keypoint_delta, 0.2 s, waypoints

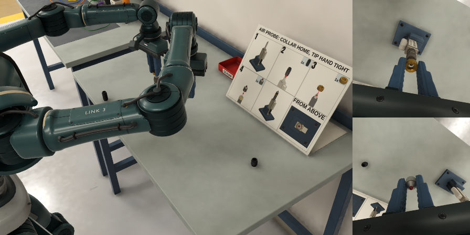R -10 592 853, 0 100 0, -97 0 24, 18. L -117 638 1063, 0 100 0, -66 0 75, 21. Base. Camera 850, -4 62 78, 100 7 0

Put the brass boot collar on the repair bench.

R499500500485500505519500496 L500497500513500485487500515
